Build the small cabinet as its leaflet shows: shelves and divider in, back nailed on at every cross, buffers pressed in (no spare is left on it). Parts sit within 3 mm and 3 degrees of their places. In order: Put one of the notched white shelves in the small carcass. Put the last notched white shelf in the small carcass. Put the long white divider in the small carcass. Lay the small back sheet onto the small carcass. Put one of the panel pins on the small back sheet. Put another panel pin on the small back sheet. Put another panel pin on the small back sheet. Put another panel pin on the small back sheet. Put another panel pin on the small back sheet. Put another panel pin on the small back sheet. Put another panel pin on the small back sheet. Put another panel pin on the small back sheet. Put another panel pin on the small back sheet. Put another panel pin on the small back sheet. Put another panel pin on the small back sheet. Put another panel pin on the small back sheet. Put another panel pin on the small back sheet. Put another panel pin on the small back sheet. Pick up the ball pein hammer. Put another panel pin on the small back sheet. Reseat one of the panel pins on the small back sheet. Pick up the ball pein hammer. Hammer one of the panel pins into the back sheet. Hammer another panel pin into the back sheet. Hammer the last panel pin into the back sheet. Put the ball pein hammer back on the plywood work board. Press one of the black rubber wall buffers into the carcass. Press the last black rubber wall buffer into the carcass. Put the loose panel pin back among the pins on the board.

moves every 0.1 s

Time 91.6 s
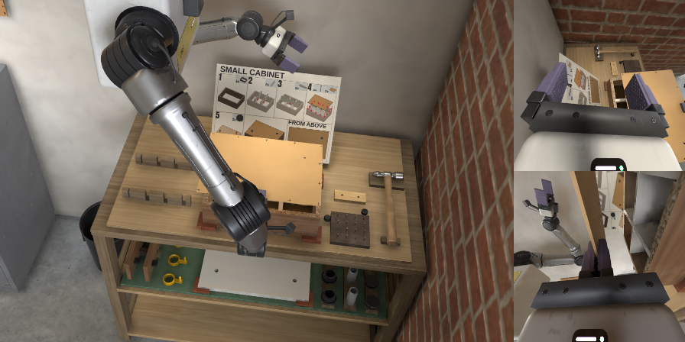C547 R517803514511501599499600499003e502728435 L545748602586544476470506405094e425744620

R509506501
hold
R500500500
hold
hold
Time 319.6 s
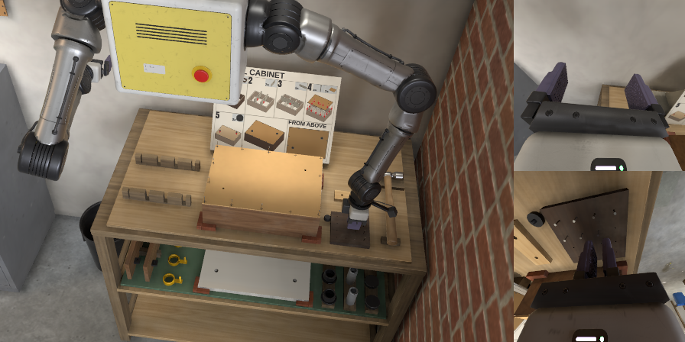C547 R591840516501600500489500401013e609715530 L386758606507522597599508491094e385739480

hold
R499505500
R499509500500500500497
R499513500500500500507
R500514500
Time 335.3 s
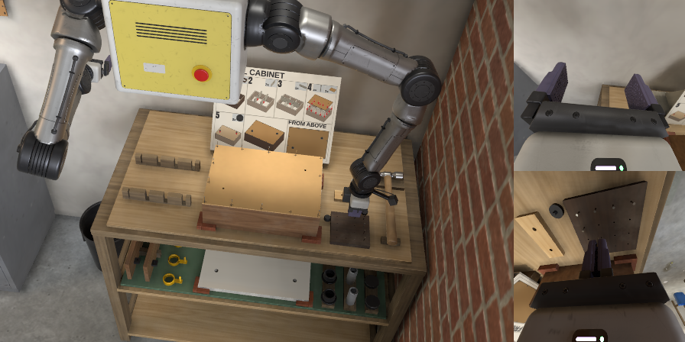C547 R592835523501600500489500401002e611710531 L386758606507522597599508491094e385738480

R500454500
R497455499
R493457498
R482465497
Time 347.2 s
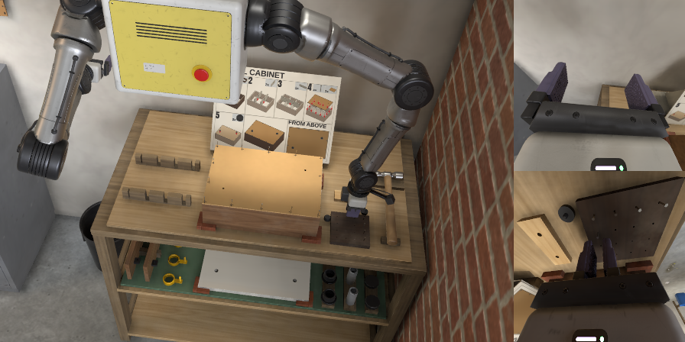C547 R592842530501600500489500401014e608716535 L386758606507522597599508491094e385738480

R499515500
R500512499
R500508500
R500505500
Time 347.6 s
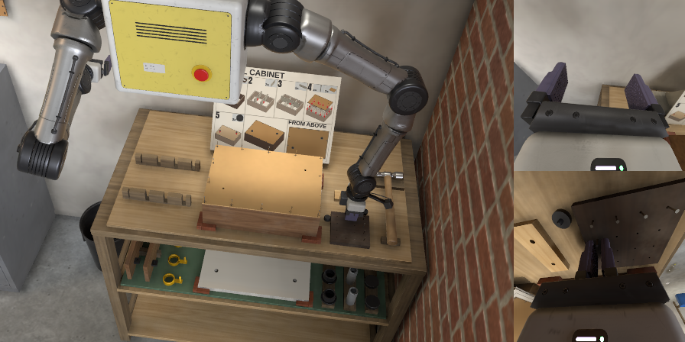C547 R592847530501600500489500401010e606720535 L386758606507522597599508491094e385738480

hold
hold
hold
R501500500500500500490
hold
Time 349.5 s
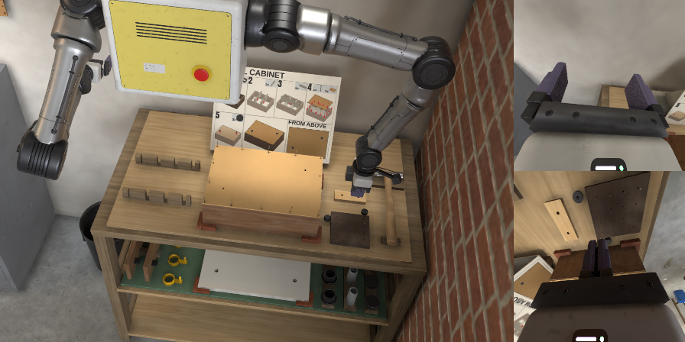C547 R592817531501600500489500401002e615695530 L386758606507522597599508491094e385738480

R486467520
R479479530
R474491538
R472498541
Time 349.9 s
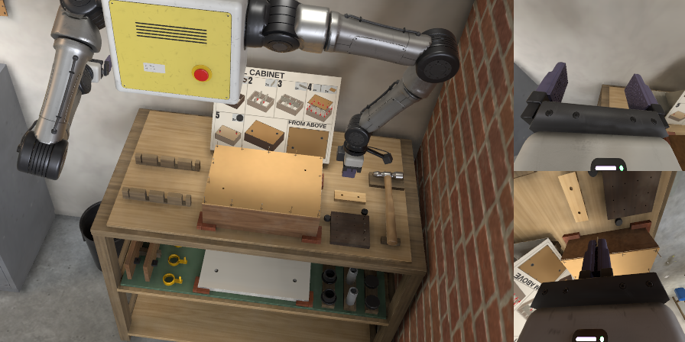C547 R585809541501600500489500401002e616689528 L386758606507522597599508491094e385738480

R471501542
R471501542
R472500541
R473501541e495520527
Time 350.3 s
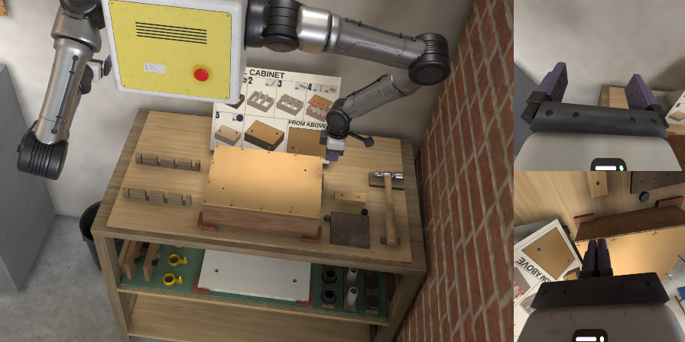C547 R573810558501600500489500401002e615697536 L386758606507522597599508492094e385738480

R473509539
R476516536
R484520523
R494519510
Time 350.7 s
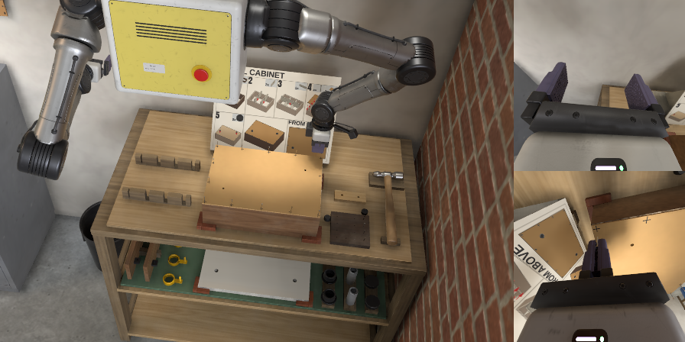C547 R564815572501600500489500401002e611707547 L386758606507522597599508492094e385739480

R499513502
hold
R500500500
hold
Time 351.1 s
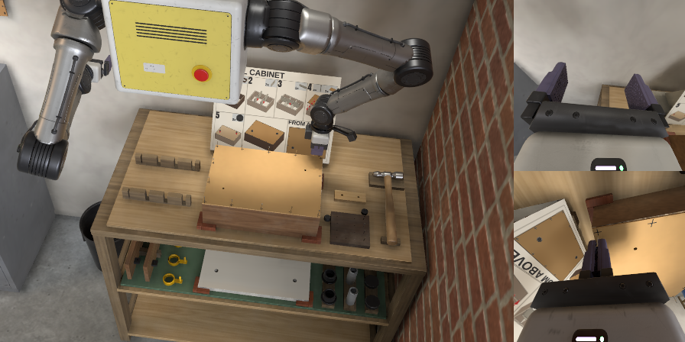C547 R564818573501600500489500401002e610709549 L386758606507522597599508491094e385738480

hold
hold
R500502500
R501504500
R501505500
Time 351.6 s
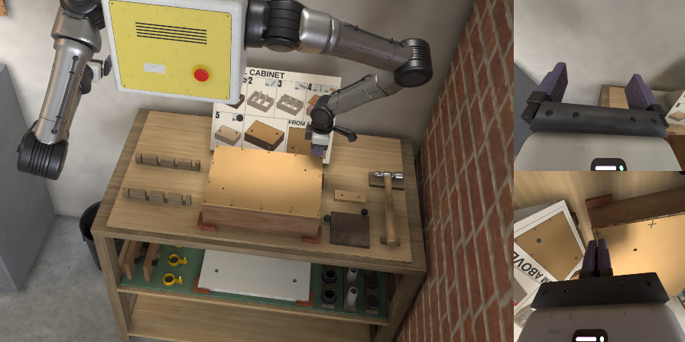C547 R564819573501600500489500401002e610709549 L386758606507522597599508491094e385738480

R501504500
hold
hold
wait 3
R500502500
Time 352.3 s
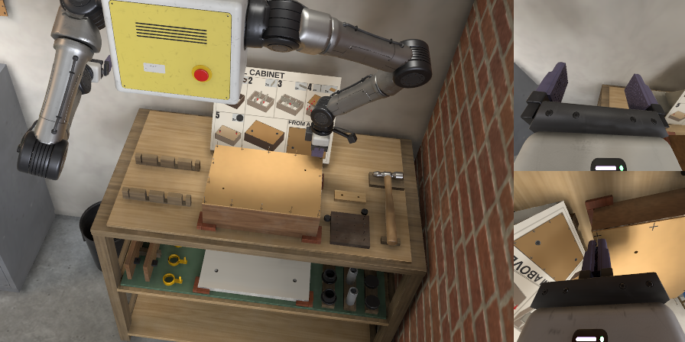C547 R564820573501600500489500401002e610710549 L386758606507522597599508491094e385738480

R500503500
R499503500
R500502500
R500503500
R500504499
hold
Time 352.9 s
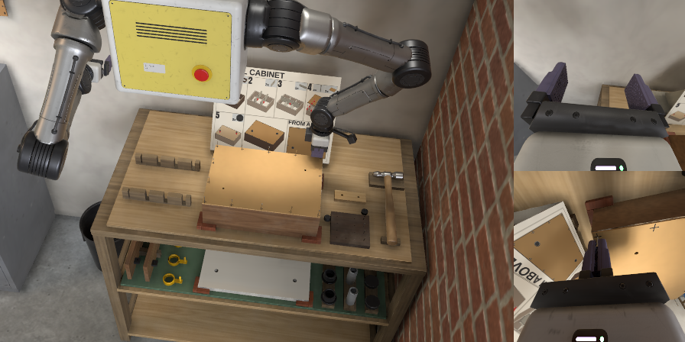C547 R564821573501600500489500401002e610711550 L386758606507522597599508491094e385738480

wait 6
R499504499
hold
R499505499
hold
R499506499
R499507499
hold
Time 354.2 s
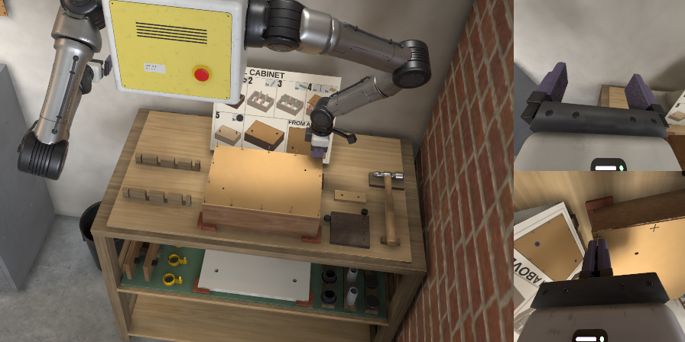C547 R564821573501600500489500401002e609711550 L386758606507522597599508491094e385738480

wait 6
R499507498
hold
hold
hold
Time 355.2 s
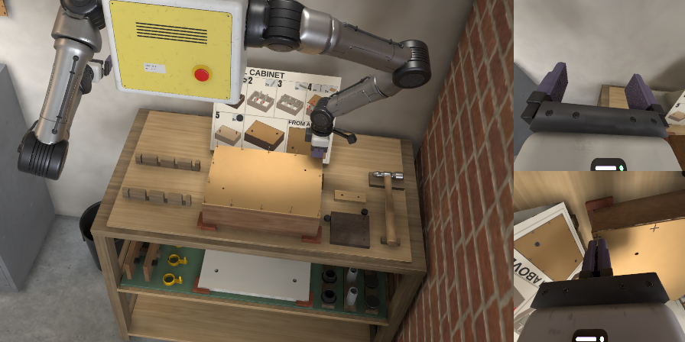C547 R564821573502600500489500401002e609711550 L386758606507522597599508491094e385738480

R499508499
hold
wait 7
R498506499
R498504499
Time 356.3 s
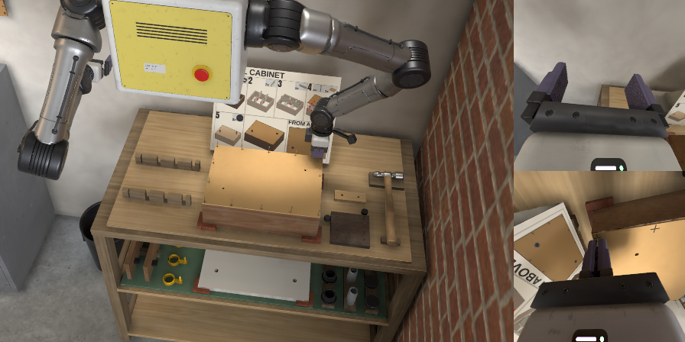C547 R564821573502600500489500401002e609711550 L386758606507522597599508491094e385738480

R499503500
R499502500
hold
hold
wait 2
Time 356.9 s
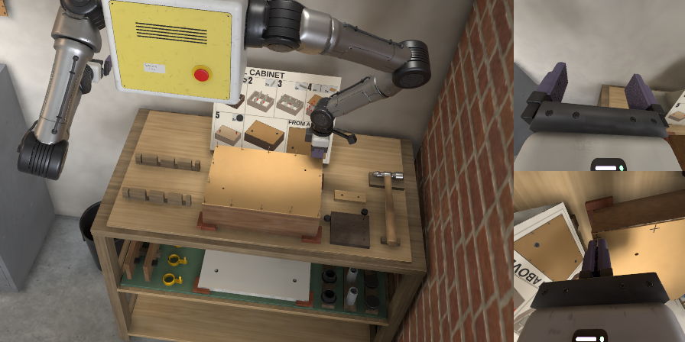C547 R564821573501600500489500401002e609711550 L386758606507522597599508491094e385738480

R499502500500500501515
R499502500500500501510
hold
R500501500
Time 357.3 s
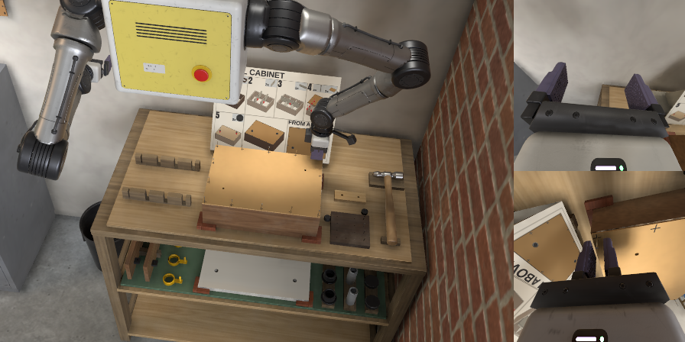C547 R564821573500600500489500401017e609711550 L386758606507522597599508491094e385738480

hold
hold
hold
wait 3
R500490500
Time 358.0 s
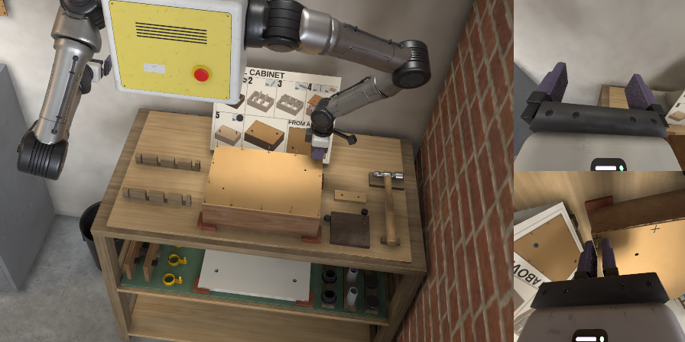C547 R564821573500600500489500401012e609711550 L386758606507522597599508491094e385738480

R501480498
R510477488
R519482477
R526490467
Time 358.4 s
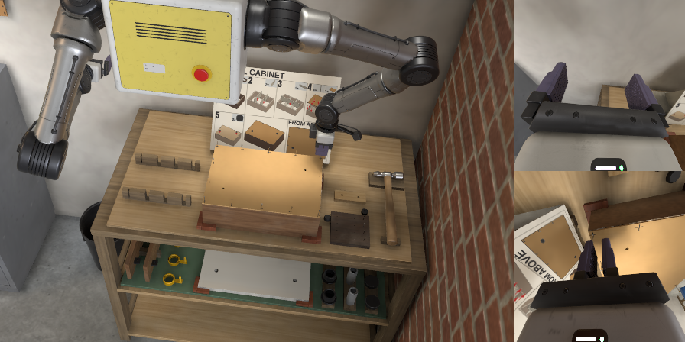C547 R568813568500600500489500401012e613703543 L386758606507522597599508491094e385738480

R529496464
R530500462
R531501462
R531501463
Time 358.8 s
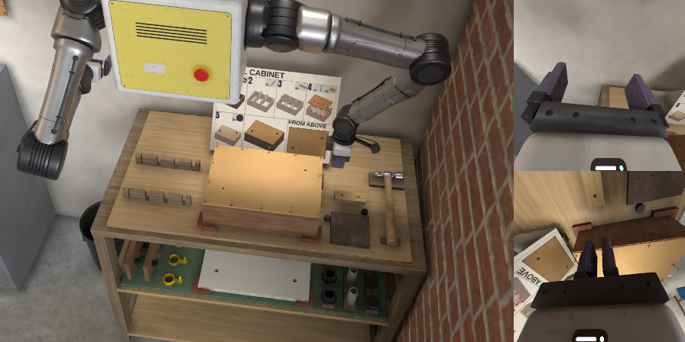C547 R578812555500600500489500401012e615695534 L386758606507522597599508491094e385738480

R531500463500500500504
R531500462
R530501463
R527507467500500499497
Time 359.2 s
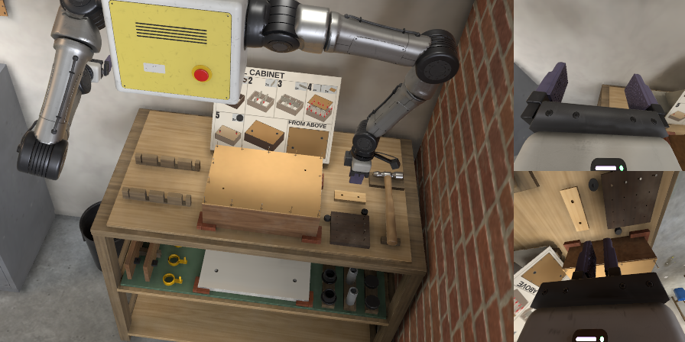C547 R592813538500600500489500401016e616689528 L386758606507522597599508491094e385738480

R524516472
R515530482500500500500
R507541491
R501547498
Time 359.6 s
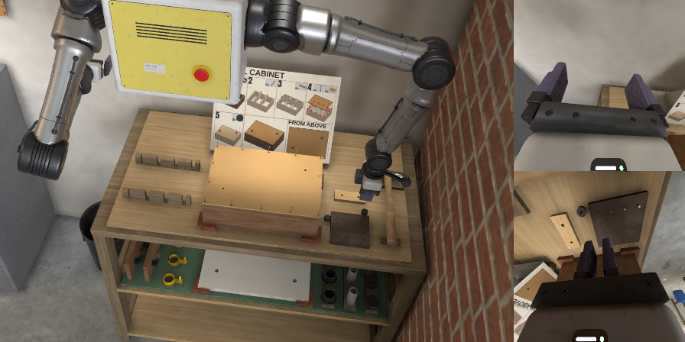C547 R599824529500600500489500401013e614697530 L386758606507522597599508491094e385738480

R500546499
R500537500e489536509
R500526500
R500513501
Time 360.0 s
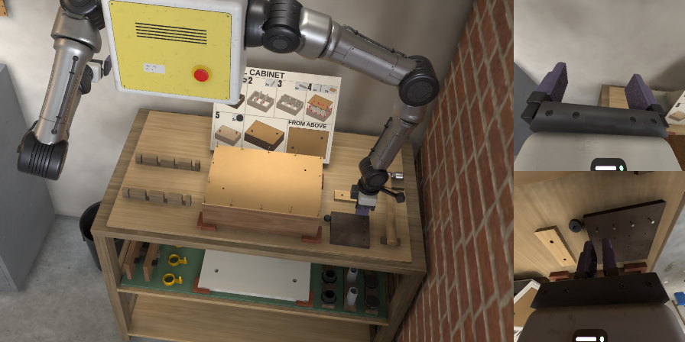C547 R599839529500600500489500401013e610712533 L386758606507522597599508491094e385739480

R500504499500500500504
hold
hold
hold
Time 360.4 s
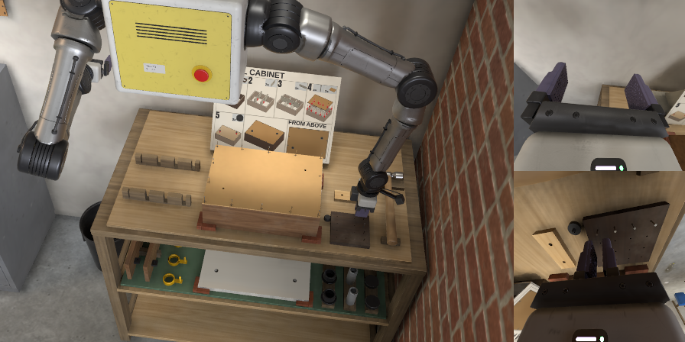C547 R599840529500600500489500401013e610713533 L386758606507522597599508491094e385739480

R500500500500500500504
R500500500500500500497
hold
hold
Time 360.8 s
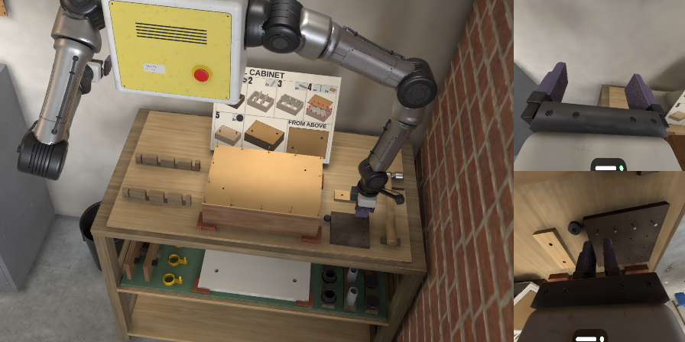C547 R599840529500600500489500401014e610713533 L386758606507522597599508491094e385739480

hold
hold
R501504501
R501509501500500500496
R500514500
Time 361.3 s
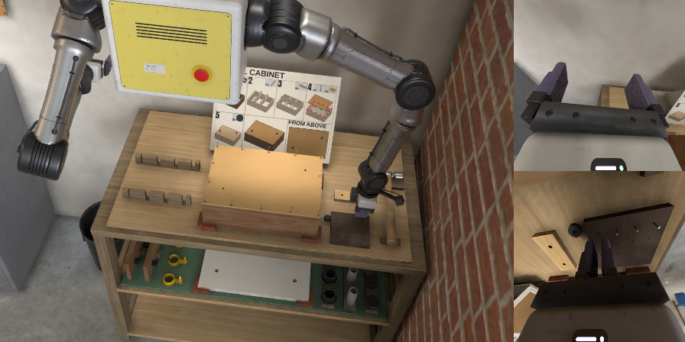C547 R599843530500600500489500401010e609715533 L386758606507522597599508491094e385739480

R500515499
R500512500
R500508500
R501505500
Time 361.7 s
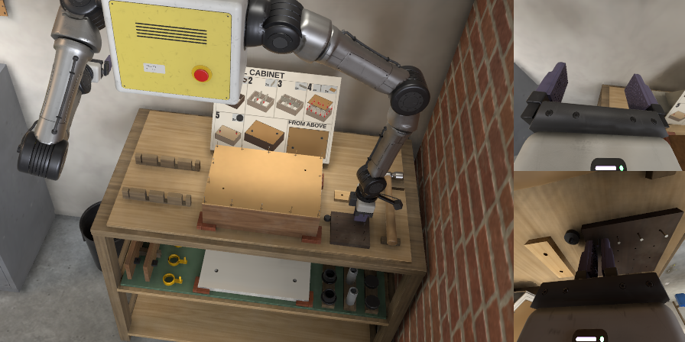C547 R599847529500600500489500401010e607719533 L386758606507522597599508491094e385739480

R500503500
hold
hold
R500500500500500499490
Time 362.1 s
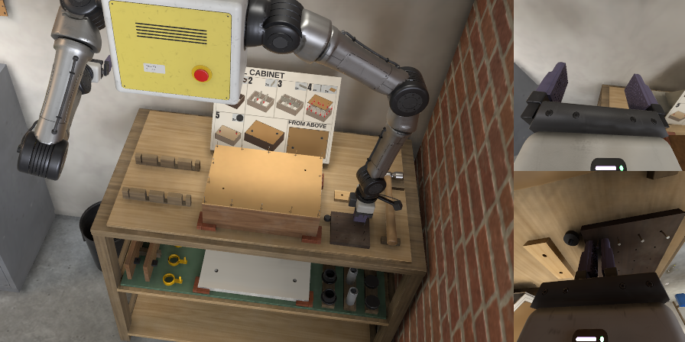C547 R599848529500600500489500401010e607720533 L386758606507522597599508491094e385739480

hold
R500500500500500500500
hold
hold
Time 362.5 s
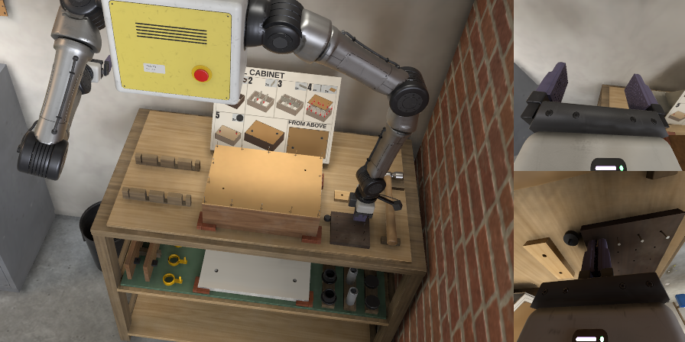C547 R599848529501600500489500401003e607720533 L386758606507522597599508491094e385739480

hold
hold
hold
R500490500
R500478500
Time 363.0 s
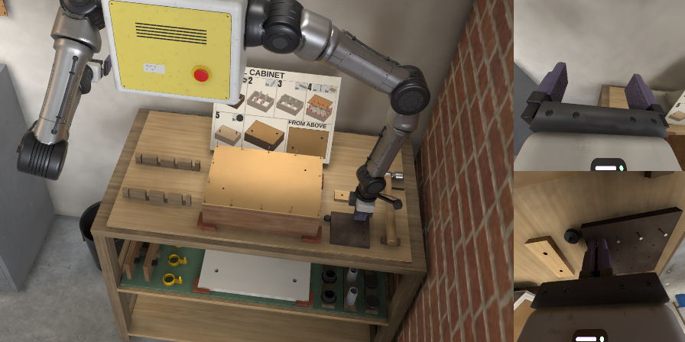C547 R599847529501600500489500401002e607719533 L386758606507522597599508491094e385739480

R501466500
R501459499
R500455499
R500455500
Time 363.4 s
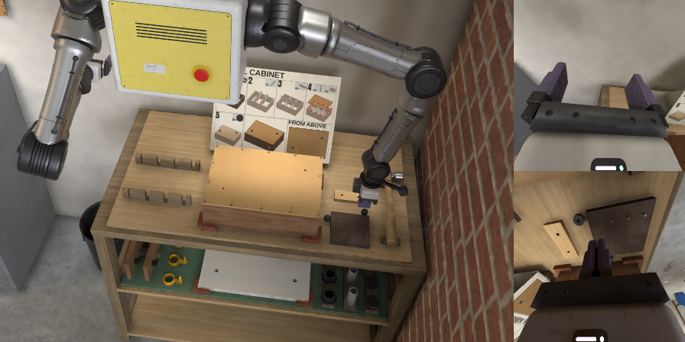C547 R599831529501600500489500401002e613704532 L386758606507522597599508491094e385739480

R498455501
R495457503
R486463508
R477472515
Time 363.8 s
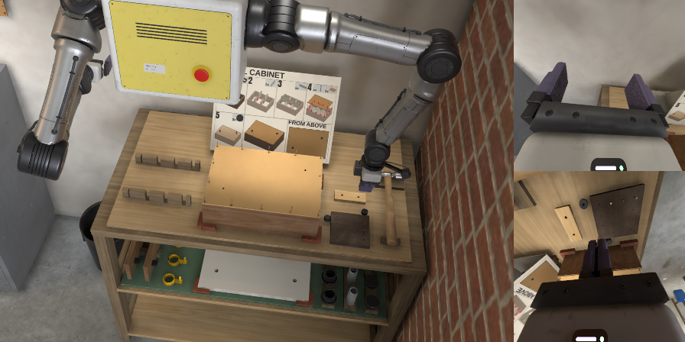C547 R596812531501600500489500401002e616688526 L386758606507522597599508491094e385739480

R468485521
R463495524
R460500525
R460500525
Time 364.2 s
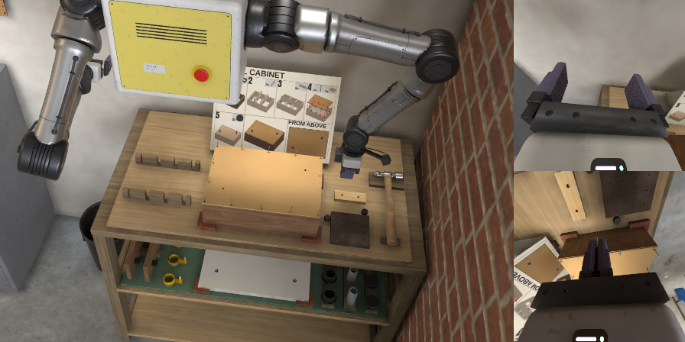C547 R581809541501600500489500401002e616689528 L386758606507522597599508491094e385739480

R460500524
R461502524
R463510523e494529525
R468517520
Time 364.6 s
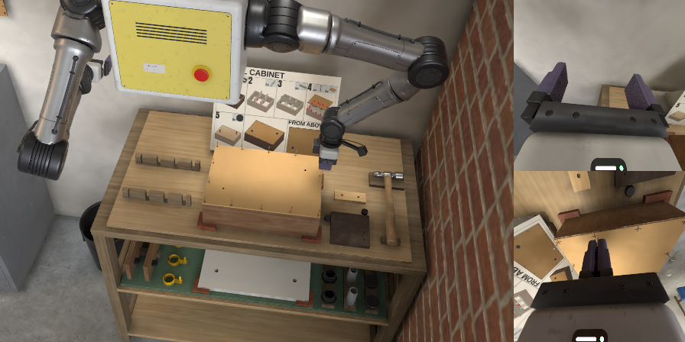C547 R566812551501600500489500401002e614699535 L386758606507522597599508492094e385739480

R479520513
R491519504
R499512500
hold
